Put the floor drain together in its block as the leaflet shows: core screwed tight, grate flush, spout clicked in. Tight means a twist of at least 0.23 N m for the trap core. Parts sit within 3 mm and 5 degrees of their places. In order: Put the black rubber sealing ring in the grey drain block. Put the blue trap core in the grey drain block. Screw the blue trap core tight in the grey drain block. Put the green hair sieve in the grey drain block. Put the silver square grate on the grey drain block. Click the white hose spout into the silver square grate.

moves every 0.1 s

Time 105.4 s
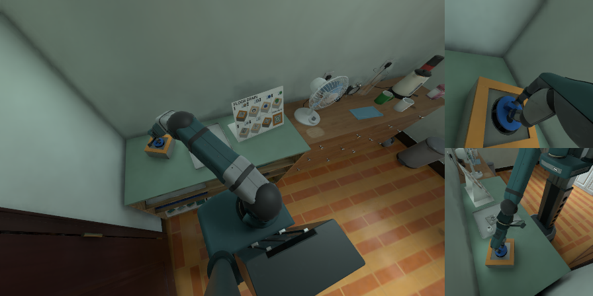C558 R387705392496600504425495566000t515536624i518556626m507545563e463595330

hold
R501502500
Rt504522491
R500500500
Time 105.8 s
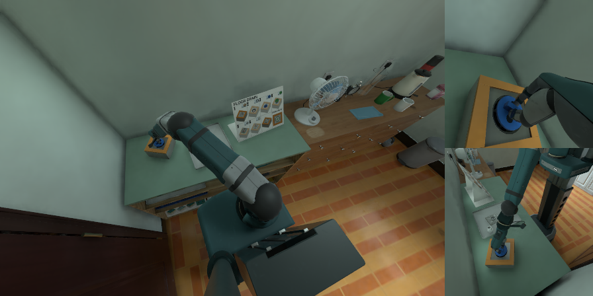C558 R387706392495600504425494566000t516536624i518556626m507545563e463596331

hold
R500501500
R500503501
R500504501
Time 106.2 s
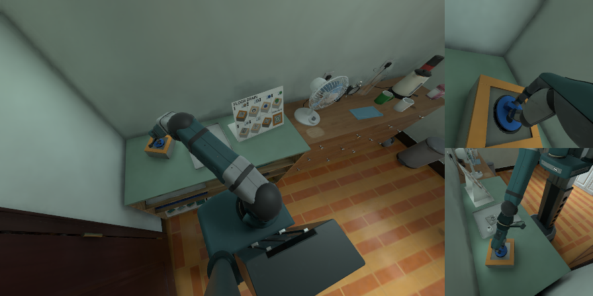C558 R387707392496600504425494566000t516536624i518556626m507545563e463597331

R500503501501500501500
R500504501
R500505500
R500506500
